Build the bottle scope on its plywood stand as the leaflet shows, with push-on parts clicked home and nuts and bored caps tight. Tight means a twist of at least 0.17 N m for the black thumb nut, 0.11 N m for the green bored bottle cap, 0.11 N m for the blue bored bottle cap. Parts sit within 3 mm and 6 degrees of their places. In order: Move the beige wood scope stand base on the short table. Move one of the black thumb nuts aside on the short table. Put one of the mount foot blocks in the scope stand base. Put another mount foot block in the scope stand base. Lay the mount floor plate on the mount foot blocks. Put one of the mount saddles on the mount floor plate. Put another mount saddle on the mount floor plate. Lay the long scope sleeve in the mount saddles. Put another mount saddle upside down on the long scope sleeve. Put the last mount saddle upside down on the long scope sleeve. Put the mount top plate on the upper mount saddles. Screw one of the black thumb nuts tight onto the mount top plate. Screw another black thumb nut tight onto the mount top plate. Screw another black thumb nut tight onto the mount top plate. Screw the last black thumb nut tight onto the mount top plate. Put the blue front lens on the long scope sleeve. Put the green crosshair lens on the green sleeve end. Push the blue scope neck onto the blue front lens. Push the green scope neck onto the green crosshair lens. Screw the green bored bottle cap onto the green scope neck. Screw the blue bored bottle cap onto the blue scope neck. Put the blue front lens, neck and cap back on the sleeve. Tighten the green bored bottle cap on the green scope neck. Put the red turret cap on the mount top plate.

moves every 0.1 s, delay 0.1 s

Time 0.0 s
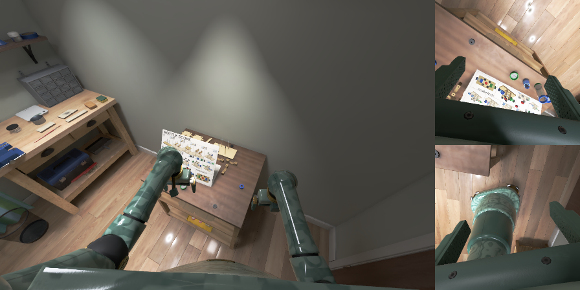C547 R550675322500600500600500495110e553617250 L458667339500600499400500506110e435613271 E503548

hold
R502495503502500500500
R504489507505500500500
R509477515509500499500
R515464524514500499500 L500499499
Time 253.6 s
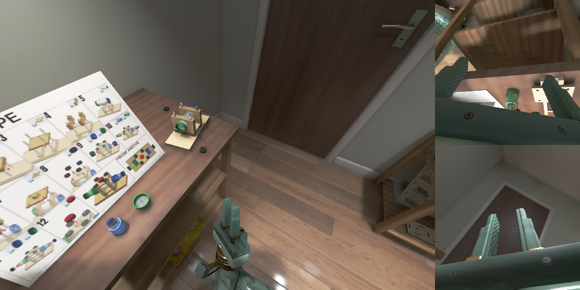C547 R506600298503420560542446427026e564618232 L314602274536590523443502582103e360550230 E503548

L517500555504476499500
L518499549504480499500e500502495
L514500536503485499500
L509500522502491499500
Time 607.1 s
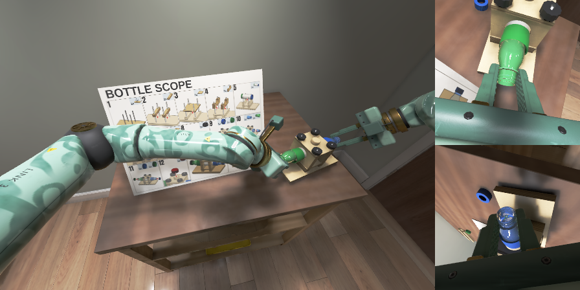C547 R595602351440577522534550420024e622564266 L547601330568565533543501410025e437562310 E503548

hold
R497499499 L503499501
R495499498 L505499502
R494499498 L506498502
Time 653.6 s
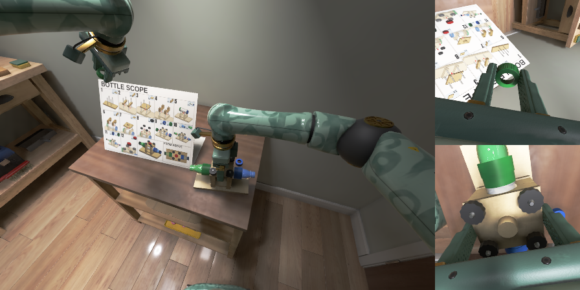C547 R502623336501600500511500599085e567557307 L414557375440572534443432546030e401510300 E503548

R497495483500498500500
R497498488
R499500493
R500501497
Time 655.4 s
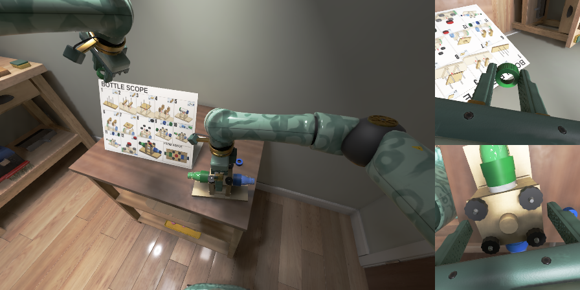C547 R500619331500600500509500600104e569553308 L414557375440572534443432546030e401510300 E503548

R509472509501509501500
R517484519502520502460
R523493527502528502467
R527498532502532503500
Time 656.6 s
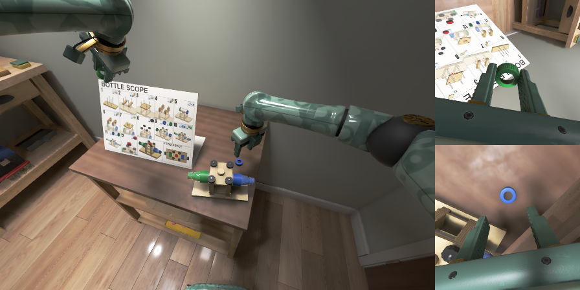C547 R522628356494600507583501556053e578558305 L414557375440572534443432546030e401510300 E503548

R499512499
R500503499
R500500499
hold
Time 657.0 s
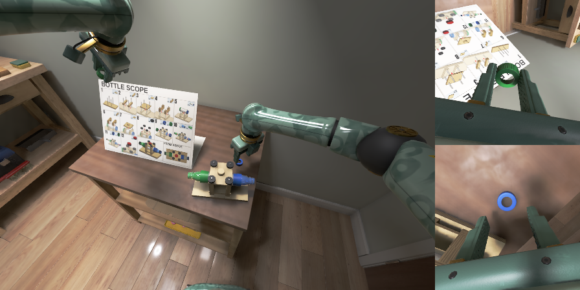C547 R522633356494599508583500556053e578560305 L414557375440572534443432546030e401510300 E503548

R500500500
R499505501
R498511503
R496516504
R496519504
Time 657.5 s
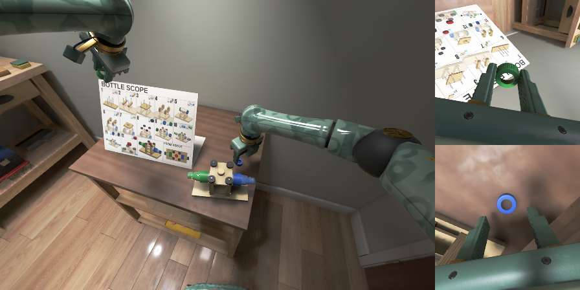C547 R522635357494599508583500556053e576561305 L414557375440572534443432546030e401510300 E503548

R497517503
R499513502
R499511501
R499509500
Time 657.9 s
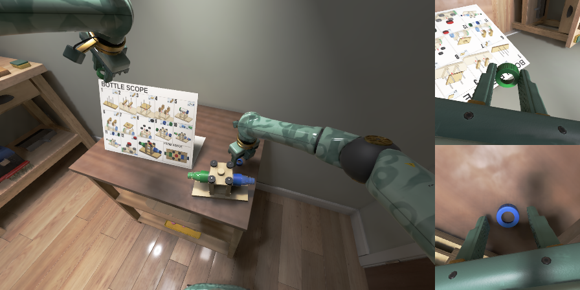C547 R521643359494599508583500556053e572566304 L414557375440572534443432546030e401510300 E503548

R500505500
hold
R500502500500500500497
L500500500500500500497
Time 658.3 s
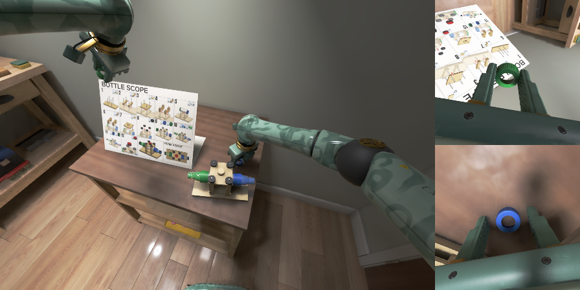C547 R520645359494599508583500556053e570567304 L414557375440572534443432546030e401510301 E503548

R500502500500500500497 L500500500500500500497
L500500500500500500497
R500502500500500500497 L500499500500500500497
R500502500501500500497 L500499500500500500497
R500502500501500500497
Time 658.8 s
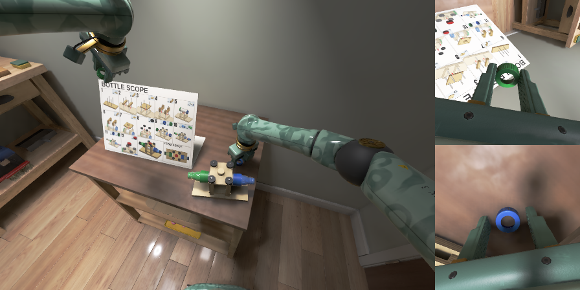C547 R520645359494600508583500556048e570567304 L414557375440572534443432546030e401510300 E503548

R501502500500500500497 L500500500500500500497
R501502500500500500497 L501500500500500500497
R501502500500500500497 L501500500500500500497
L500499500500500500497
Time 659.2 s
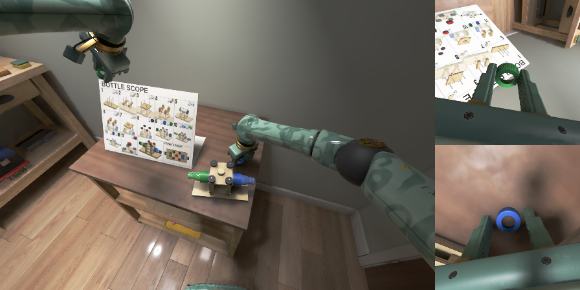C547 R520645359494599508583500556042e570567304 L414557375440572534443432546030e401510300 E503548

R500502500500500500497 L500499500500500500497
hold
R500502500501500500497 L500500500
L500500500500500500497
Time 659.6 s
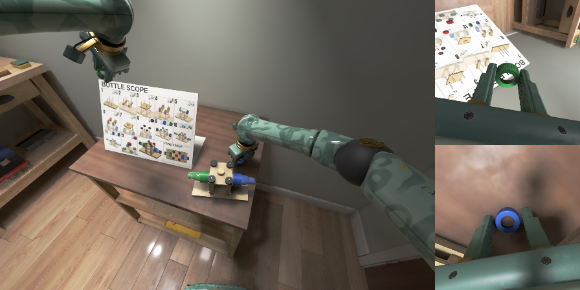C547 R520645359494600508583500556039e570567304 L414557375440572534443432546030e401510301 E503548

R500502500500501500497 L500500500500500500497
L500500500500500500497
R501502500500500500497 L500500500500500500497
L500499500500500500497
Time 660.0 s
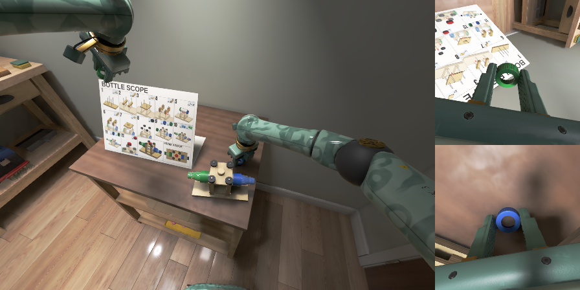C547 R520645359494600508583500556033e570567304 L414557375440572534443432546030e401510301 E503548

R501502500500500500497 L500499500500500500497
hold
R500502500500500500497 L500500500500500500497
R500499500500500500497 L500500500500500500497
R500494500501500500497 L500500500500500500497
R500485500501500500497 L500499499500500500497
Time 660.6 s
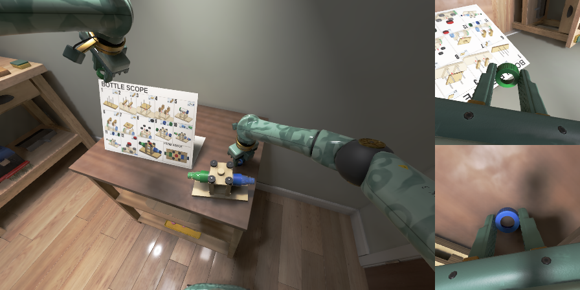C547 R520644359494599509583500556031e571567304 L414557375440573534443432546030e401510300 E503548

R501477499500500500497 L500499499500500500497
R500477499500500500497
R500482500500500500497 L501500499500500500497
R500489500499500500497 L501500499500500500497
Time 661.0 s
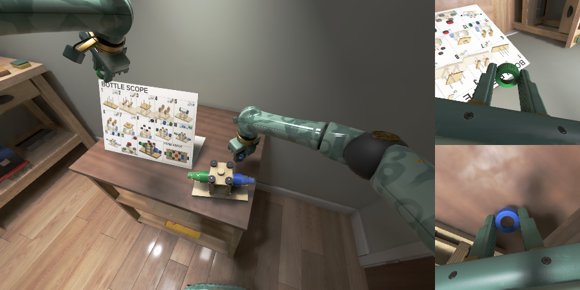C547 R520636359494599509583500556031e573563305 L414557375440573534443432546030e401510300 E503548

R500495499499500500497 L500499499500500500497
R500499499500500500497 L500499500500500500497
R500500500500500500497
R500500499500500500497 L500500499
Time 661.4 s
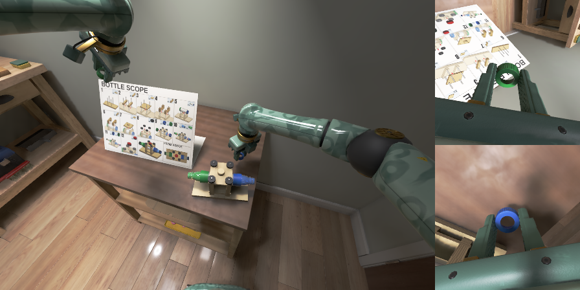C547 R520634359494599509583500556031e574562305 L414557375440573534443432546030e401510300 E503548

R500500499500500500497 L501502498501500498497
R500499500500500500497 L504505496502499495497
R499499499500500500497 L508512494503497490497
R500499499500500500497 L514521491505495483497
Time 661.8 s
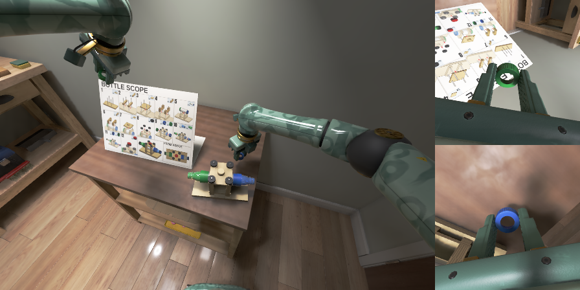C547 R520634359494599508583500556031e574562305 L416560374445576534437435543030e399511300 E503548

R501500500500500500497 L517527488507493476497
L519529486507492473497
L520530486506491471497
L520528487505490470497
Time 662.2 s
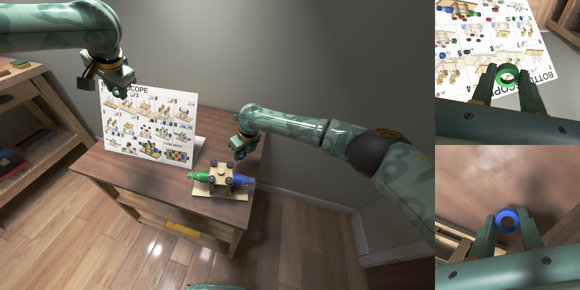C547 R520634359494599508583500556031e574562305 L423571369468587537415456530030e392516296 E503548

L520526487503490470497
L519525487500490470497
L520525487498490470497
L521526485496490470497
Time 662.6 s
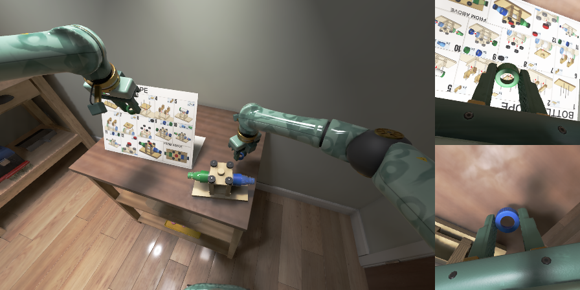C547 R520634359494599508583500556031e574562305 L431582364503593537401497514030e382525291 E503548

L520526485495491471497
R500499499500500500497 L519526485495491473497
R500499499500500500497 L516521488495493479500
R500500500500500500497 L511514492497496486500
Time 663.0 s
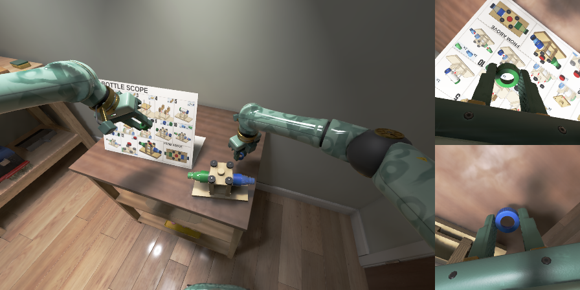C547 R520634359494599508583500556031e574562305 L440594358534588534407537498030e375535285 E503548

R500500500500500500497 L506507495498497492500
R500499499500500500497
R500499499500500500497
hold
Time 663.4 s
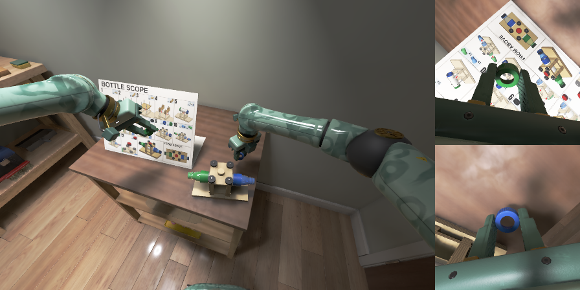C547 R520634359494599508583500556031e574562305 L442596356542585533412546494030e373538283 E503548

R500500500500500500497
R500499500501500500497
hold
L501500499
R500500499500500500497 L501501500
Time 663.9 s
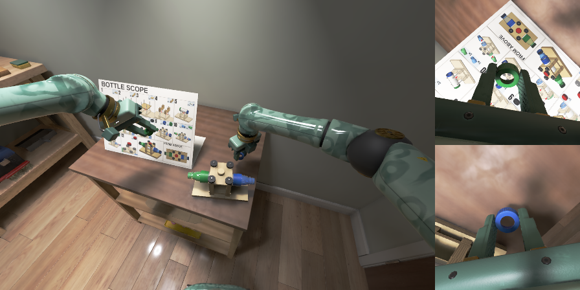C547 R520634359494599509583500556031e574562305 L442597356542585533411546494030e373538283 E503548

R500500499500500500497
R500500499500500500497
R500499500500500500497 L500499499
R500499500500500500497
Le499507499
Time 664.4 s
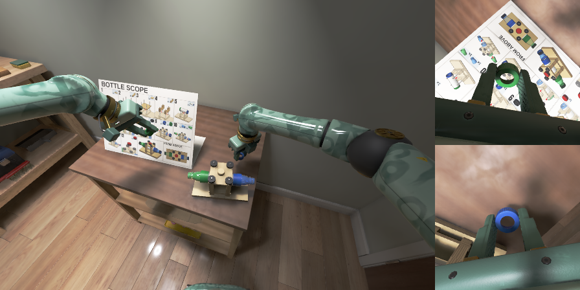C547 R520634359494599509583500556031e574562305 L442597356542585533411546494030e374538283 E503548

Le498517497
Le499523497
R500500499500500500497 Le500522498
R500500499500500500497 Le501523498
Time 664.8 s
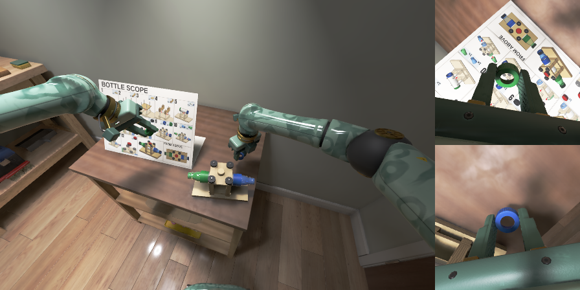C547 R520634359494599509583500556031e574562305 L442597356542585532411546494030e373547282 E503548

R500499500500500500497 Le502525498
R500499500500500500497 Le504524499
Le505526498
R500500499500500500497 L500499500501500500500e507527498
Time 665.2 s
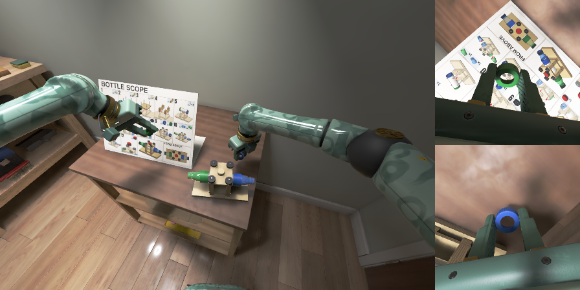C547 R520634359495599509583500556031e574562305 L442597356542585532412546494030e374555281 E503548

R500500499500500500497 Le509529499
R500499500500500500497 Le511530500
Le514531500
Le518532501
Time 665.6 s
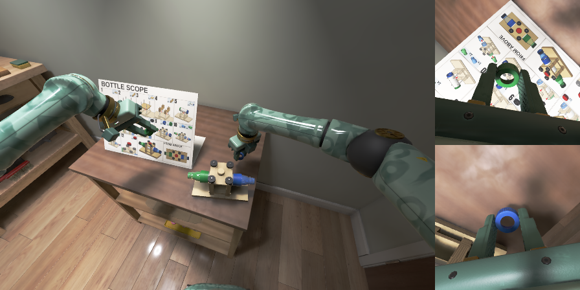C547 R520634359495599509583500556031e574562305 L442597356543584533412547495030e379570281 E503548

R500500499500500500497 Le521532501
R500500499500500500497 Le525532502
R500499499500500500497 Le529531503
R500499499500500500497 Le532530504
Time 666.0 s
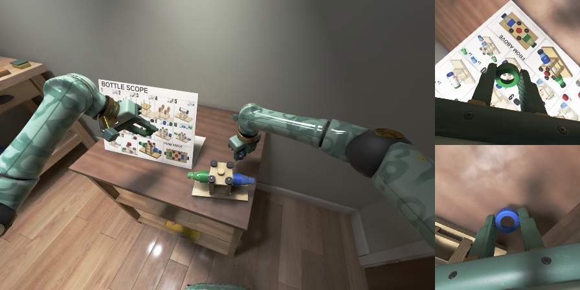C547 R520634359494599509583500556031e574562305 L442597356543584533412547495030e387581281 E503548

R501500500500500500497 L501500499e535528505
R501500500500500500497 L501500500e532521505
Le519510504
L501499500
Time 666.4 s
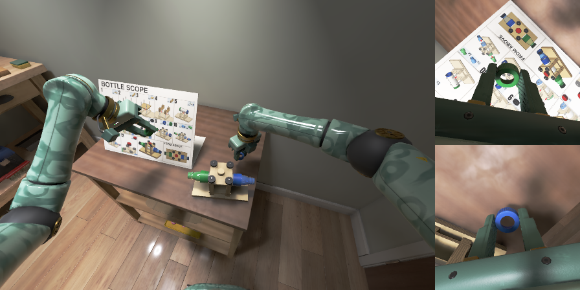C547 R520634359494599509583500556031e574562305 L442597356543584533412547495030e400593282 E503548

hold
L500499499500500500500
hold
R499499499
Re500514496
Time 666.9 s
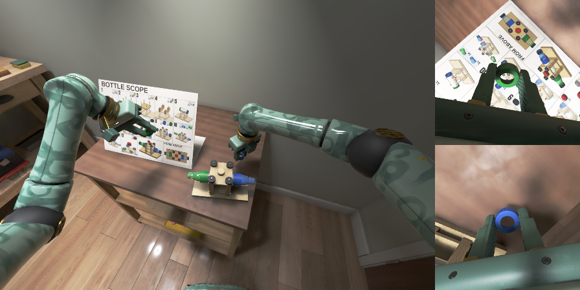C547 R520634359495599509583500556031e574562305 L442597356542584533412546495030e402594282 E503548

Re499524492
Re497526490
Re494524490
Re492524490
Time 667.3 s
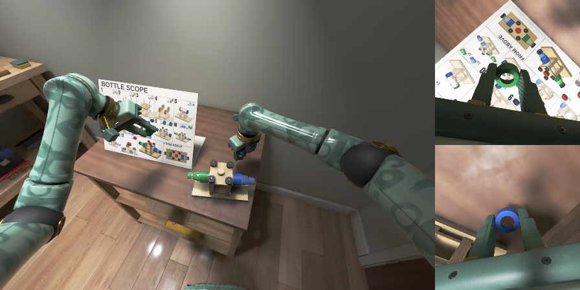C547 R520634359494599508583500556031e572572301 L442597356542584533412546495030e402594282 E503548

Re491524490
Re488523490
R501500500e486521489
Re487517491
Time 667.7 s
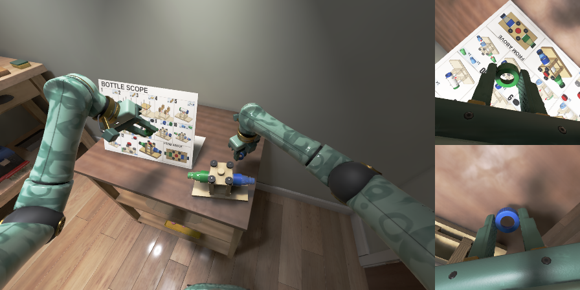C547 R520634359494599508583500556031e569580298 L442597356542584533412546495030e402593282 E503548

hold
R500500500
hold
hold
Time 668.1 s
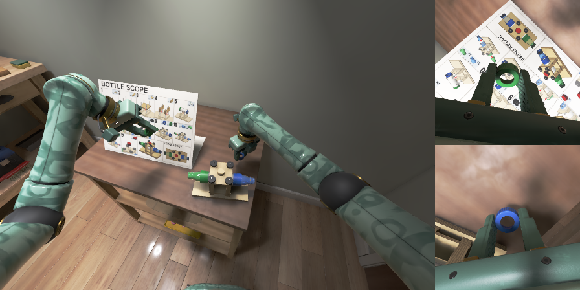C547 R520634359494599509583500556031e566584296 L442597356542584533412546495030e402593283 E503548

R502500500499503502500 L500499506498499496500
R504500502498508505500 L501498514496497491500
R508500506497515509500 L502497524492495483500
R512499508495521512500 L503495528489493476500e516493518
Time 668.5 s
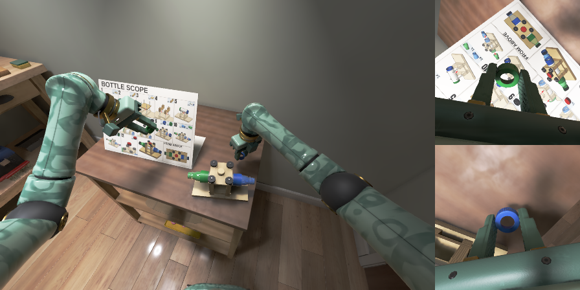C547 R522634360488599507589507545031e567584295 L443596362553580529419558487030e404592286 E503548

R514499510494525515497 L509495515486493472500e513497510
R514498511494527516497 L516496496484494471500e505505498
R514497509494528517497 L521502476482495472500e501516483
R514498508492527516497 L524511464480497473500e502525472
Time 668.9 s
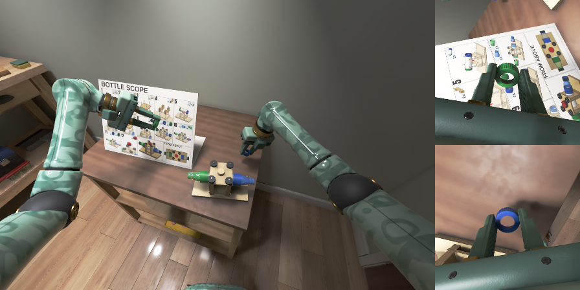C547 R528634365468594506595532505031e572585294 L449596362580557518451579464030e407594286 E503548

R513499505489526516497 L523527461479500475500e507529468
R510498503487525516497 L520543463480502478500e512528469
R508498501487525516497 L519550465480503479500e515524470
R508497498486525516497 L519549466480503480500e516519474
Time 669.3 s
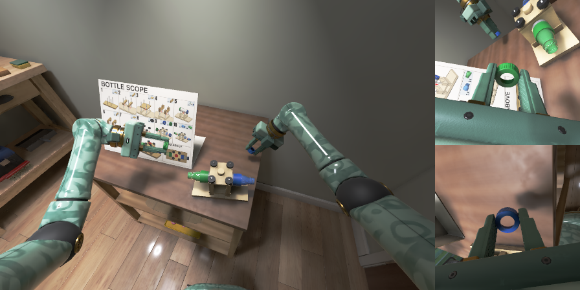C547 R533633367448585506578550462031e576586292 L458612346595530504479576439030e412606272 E503548

R507498492483523516497 L517545468482502482500e515515480
R505497487480521516497 L516539473485502484500
R503497483479519516497 L515526483491501490500
R501497481479519516497 L514514492
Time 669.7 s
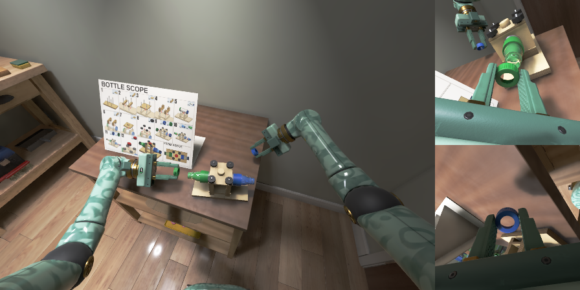C547 R535632363433574504551550430031e580588289 L464628335600507497493565424030e417610266 E503548

R501497480479519516500 L509506497
R501497479478519516497
R501497477476516515500
R501497475474513514497
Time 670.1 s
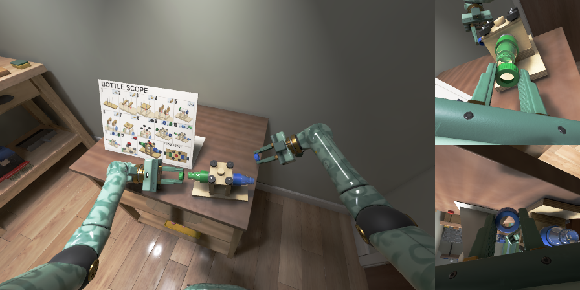C547 R536631353417556503514526404031e587595279 L467630334600507497494564424030e420611265 E503548

R501497473473511514500
R501497472472509515497
R501496472472508515500
R500496473472508515497e507510479
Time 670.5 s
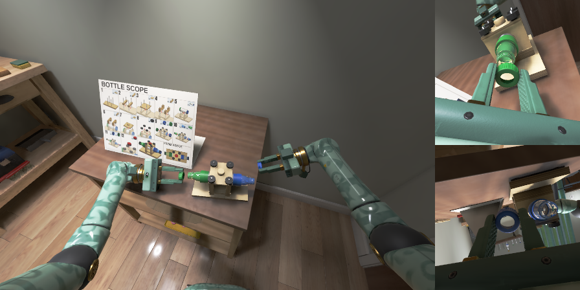C547 R536630341407537497497485401031e592599271 L467630334600507497494564424030e420611265 E503548

R501496473472509515500e507511476
R501496474472508514500
R500497477475507513500
R498499482479506511500
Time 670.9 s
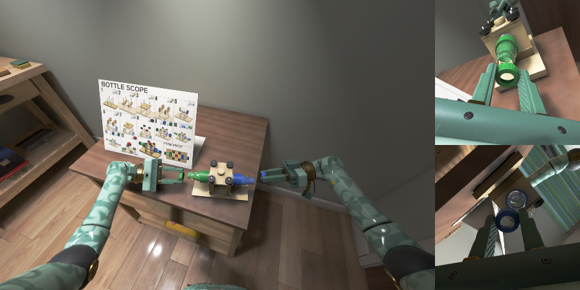C547 R537628331402518498492449414031e595602263 L467630334600507497494564424030e420611265 E503548

R494502489487504506500
R490504496
R492503499500500501500
hold
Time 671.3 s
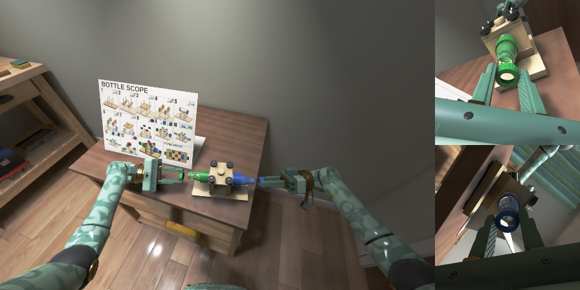C547 R534629327401510501493435424031e595604257 L467630334600507497494564424030e420611265 E503548

hold
hold
R499499500514502499500 L502499500487501501500
R498498501530503499500 L504498500474502503500
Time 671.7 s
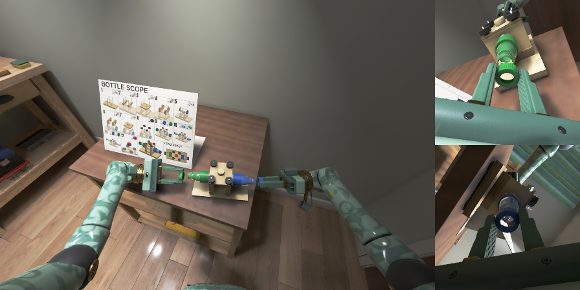C547 R533629327401510503492442419031e594605256 L468630334600507496493558419030e419611266 E503548

R497497500539502498500e486512486 L504497500466501504497e491494507
R498498500542500496500 L503496501463500504497e491494507
R498499499544500495500 L502498501460500504497e489493508
R499498499546500496500 L501499500459500505497
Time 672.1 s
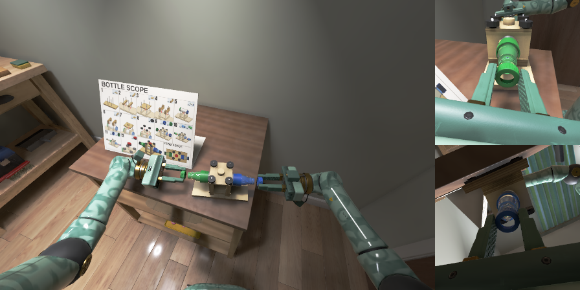C547 R533628328401510510489493401031e590609252 L469629334599510491490514402030e416609268 E503548

R499498499546499496500 L501499500459500505497
R499499499545499495500e480508493 L500499500461500504497
R500500499540500496500 L499500500465499504497
R500500499533500497500 L499500499470499504500
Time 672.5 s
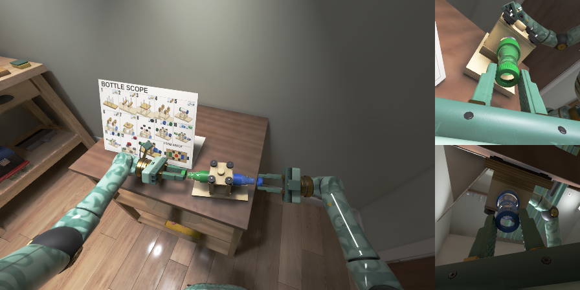C547 R532628327402508516491558419031e582613247 L469629335598509485490454412030e411605273 E503548

R499499499520500498500 L500499499483500502500
L500499500495500500500
R500500500
L500500499500500500500
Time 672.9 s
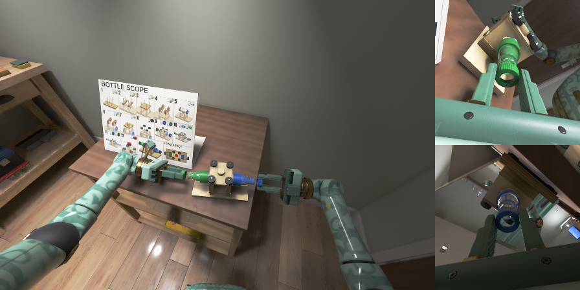C547 R532628327402506518493576436031e578614246 L469629334598508483492436424030e409603275 E503548

R499500500500500500509 L501500499500500500509
R496500501 L504500499
R494501502500500499500 L507499499499500500500
R493501502 L507499499
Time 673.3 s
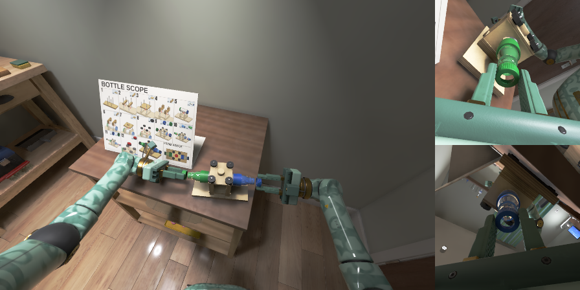C547 R531628328402506518493576436031e578614247 L471629334598508483492436424030e409603275 E503548

R494500501 L506500499
R494500500 L506500499
R494500500 L506499499
R496499500 L504499499
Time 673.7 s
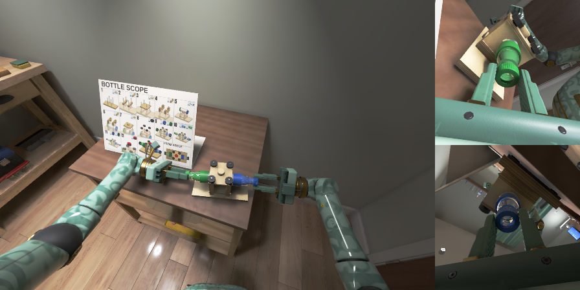C547 R528629328402507518493576436031e576615247 L473629334598508483492435424030e410604275 E503548

hold
hold
R498500500492500501500e499500501 L502500500508500499509
R498500500483500502500 L502500500515500498500
